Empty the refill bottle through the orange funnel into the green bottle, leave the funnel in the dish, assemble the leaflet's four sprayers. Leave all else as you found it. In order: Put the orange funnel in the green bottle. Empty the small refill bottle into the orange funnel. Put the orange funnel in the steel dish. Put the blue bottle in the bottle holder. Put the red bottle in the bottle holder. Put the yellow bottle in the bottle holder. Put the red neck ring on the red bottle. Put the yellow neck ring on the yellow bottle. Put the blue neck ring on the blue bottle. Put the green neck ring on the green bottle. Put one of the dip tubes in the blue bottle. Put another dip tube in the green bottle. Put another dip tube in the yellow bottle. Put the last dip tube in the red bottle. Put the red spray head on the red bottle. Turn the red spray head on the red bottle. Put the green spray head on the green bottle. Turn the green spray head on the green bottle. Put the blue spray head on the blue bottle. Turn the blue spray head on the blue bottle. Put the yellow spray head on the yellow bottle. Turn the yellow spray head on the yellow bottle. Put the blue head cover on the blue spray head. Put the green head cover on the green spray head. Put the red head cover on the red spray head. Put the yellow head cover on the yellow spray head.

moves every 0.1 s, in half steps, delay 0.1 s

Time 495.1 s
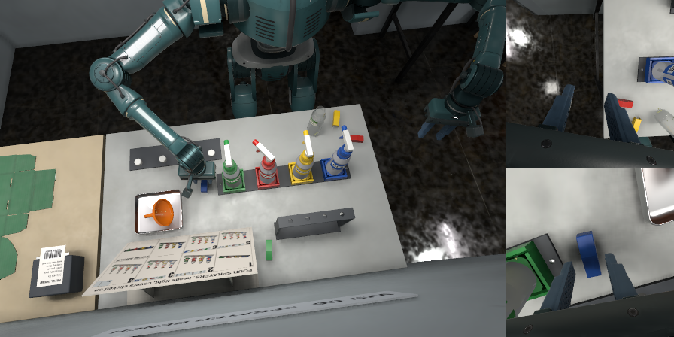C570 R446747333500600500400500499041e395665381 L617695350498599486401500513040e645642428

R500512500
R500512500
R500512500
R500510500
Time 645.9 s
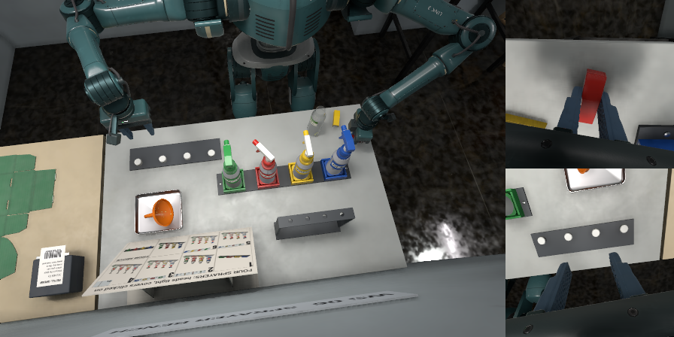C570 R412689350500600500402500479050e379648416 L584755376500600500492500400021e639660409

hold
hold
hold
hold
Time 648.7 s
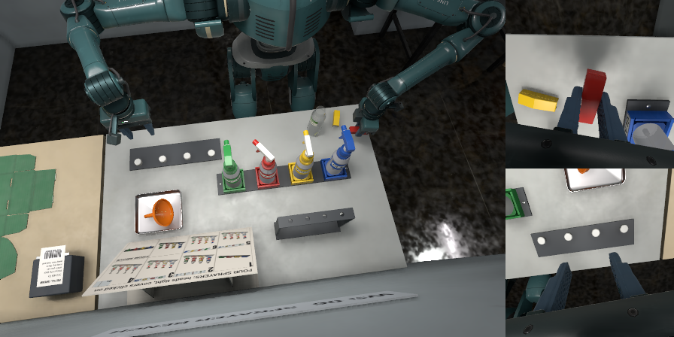C570 R411689350500600500402500479050e379649416 L583737377500600500492500400021e641653414

L494418501
L492416499
L486416496
L479420493e496470487
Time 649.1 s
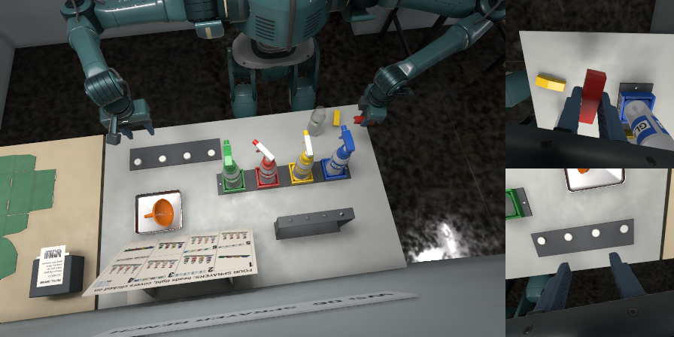C570 R412689350500600500402500479050e379649416 L582719377500600500492500400021e643648417

L469420490
L463420487
L456424484
L450430481500502500500
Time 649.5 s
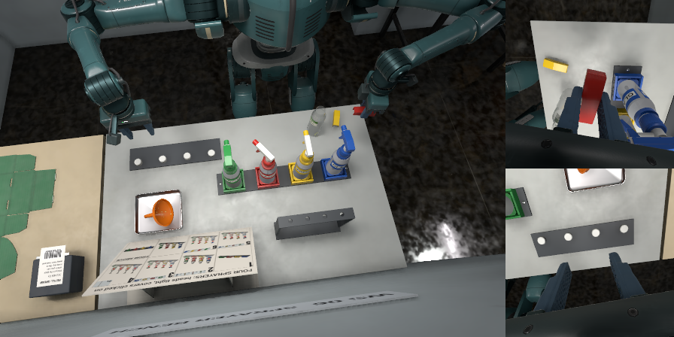C570 R412689350500600500402500479050e379649416 L575702375500600500492500400021e641641412

L440440478500508500500e466458439
L433452475500514500500
L425470468500520500500
L420484463500524502500
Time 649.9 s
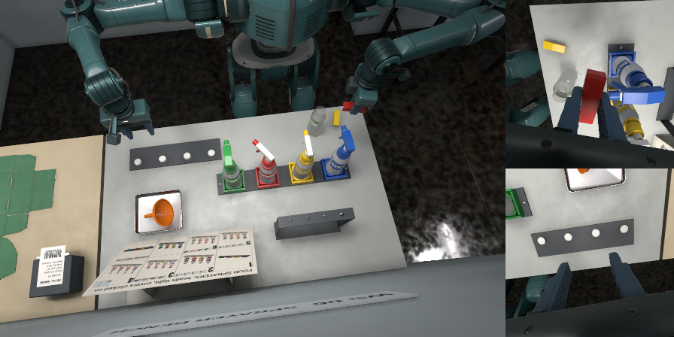C570 R412689350500600500402500479050e379649416 L562690370501600500485500401021e633633399

L414494461500530502500
L410498460500532502500
L408500462500534500500
L408500462500534500500
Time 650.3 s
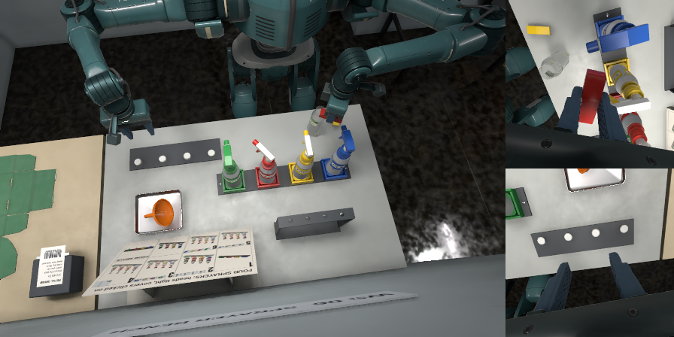C570 R412689350500600500402500479050e379649416 L544688362500600501464501407021e618630383

L408500460498534502500e414494449
L408500462498534502500
L410502462498532502500
L412502462500530500500
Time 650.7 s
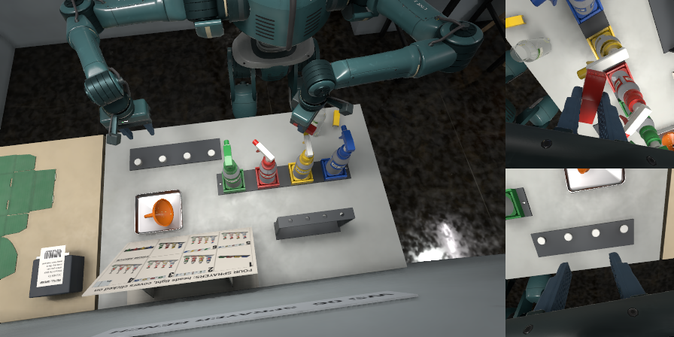C570 R412689350500600500402500479050e379648416 L524688354501600500441501419021e599629371

L420504461500526500500
L426508462498522502500
L438512464498514502500
L452516470498508500500
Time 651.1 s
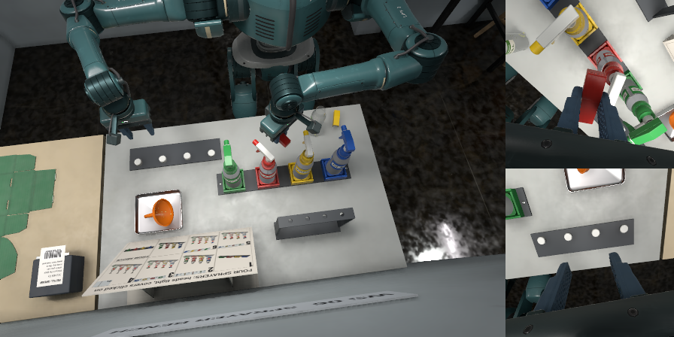C570 R411689350500600500402500479050e379649416 L507689346500600500428500431021e581631366

L465520473
L477524479
L486522486500500502500
L493516493
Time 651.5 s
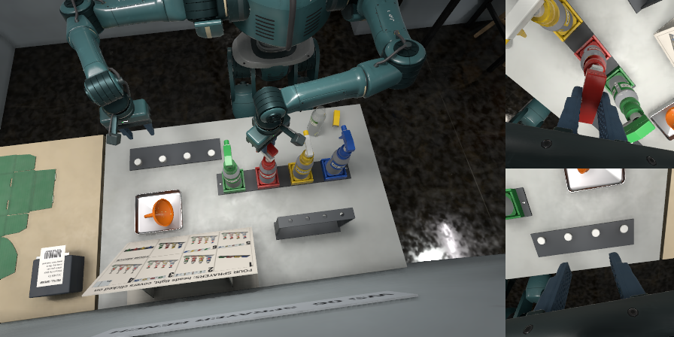C570 R411689350500600500402500479050e379649416 L500694341501600500426501432021e572634364

L498510498
L500508498
hold
hold
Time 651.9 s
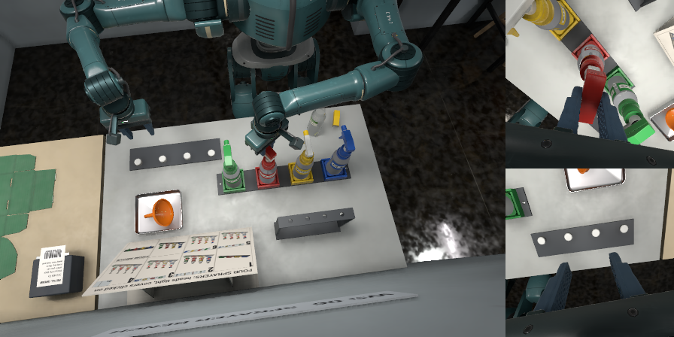C570 R412689350500600500402500479050e379649416 L500696340500600500426500432021e571636364

hold
hold
hold
hold
hold
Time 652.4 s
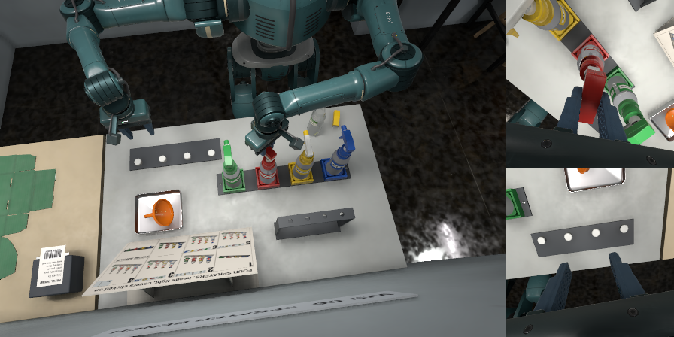C570 R412689350500600500402500479050e379649416 L500696340500600500426500432021e571636364

hold
hold
hold
hold
